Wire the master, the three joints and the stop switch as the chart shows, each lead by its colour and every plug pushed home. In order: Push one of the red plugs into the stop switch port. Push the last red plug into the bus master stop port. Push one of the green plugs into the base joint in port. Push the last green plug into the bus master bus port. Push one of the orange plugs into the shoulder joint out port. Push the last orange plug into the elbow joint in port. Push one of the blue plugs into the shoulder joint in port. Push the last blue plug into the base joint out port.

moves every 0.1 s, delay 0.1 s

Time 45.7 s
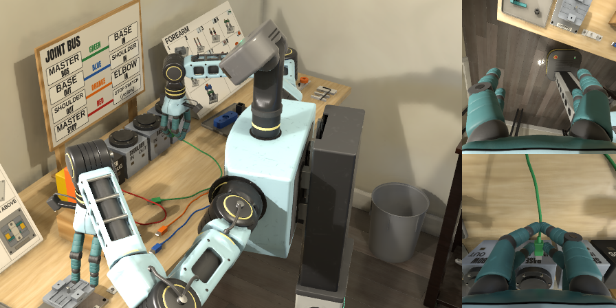C534 R466781698501600500449501414000t519496631i519506632m481512631r481487631e542720692 L443729502500600499525501597112t519566631i519434631m481434631r481566631e480709446

R497530499
R499519501
hold
hold
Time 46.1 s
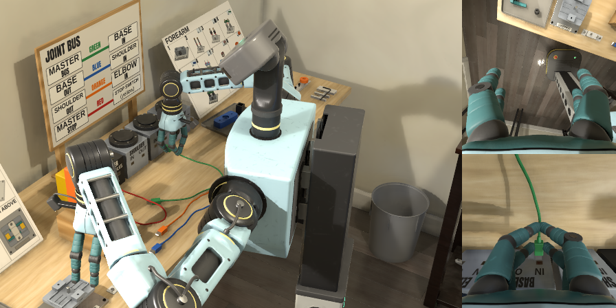C534 R464792697501600499449500414000t519496631i519506632m481512631r481487631e539725691 L443729502500600499525501597112t519566631i519434631m481434631r481566631e480709446

hold
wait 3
R499499500
R497500502
R495500503500499500500
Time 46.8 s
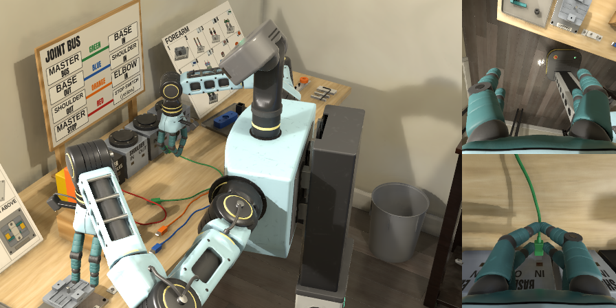C534 R464792697501600500449500414000t519496631i519506632m481512631r481487631e539725691 L443729502500600499525501597112t519566631i519434631m481434631r481566631e480709446

R495501503
R495500502501498500500
R495500503
R494500503
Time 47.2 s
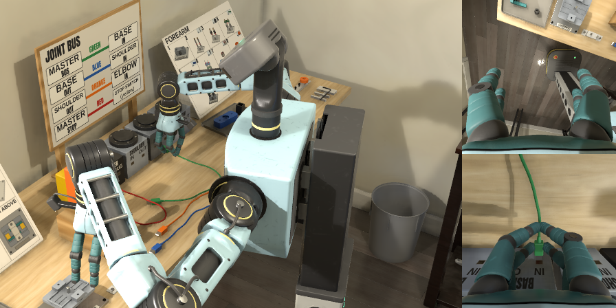C534 R461793698501600500450501413000t519496631i519506632m481512631r481487631e537727691 L443729502500600499525501597112t519566631i519434631m481434631r481566631e480709446

R494500503
R495500503
R495500502
R495499503500500501500
